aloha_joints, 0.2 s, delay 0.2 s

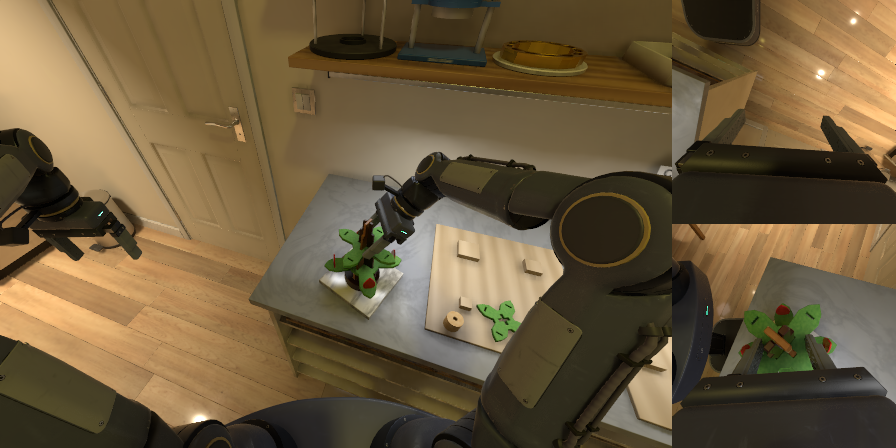R joints -22 25 -20 94 25 67 80, 460 -84 1020, -5 57 -82, 100 6 -2, 61. L joints 4 11 -25 78 -13 82 -28, 400 464 1073, 0 0 -100, 0 100 0, 110. Torso joints 480. Base. Camera 54 -1 1496, 70 -2 -71, -3 -100 0
[0.071, 0.192, -0.440, 1.369, -0.228, 1.431, -0.484, 1.00, -0.384, 0.431, -0.351, 1.639, 0.442, 1.170, 1.394, 0.55, 0.480, 0.000, 0.000, 0.000]

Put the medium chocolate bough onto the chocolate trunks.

[0.071, 0.192, -0.440, 1.370, -0.228, 1.430, -0.484, 1.00, -0.380, 0.434, -0.351, 1.643, 0.445, 1.165, 1.388, 0.53, 0.480, 0.000, 0.000, 0.000]
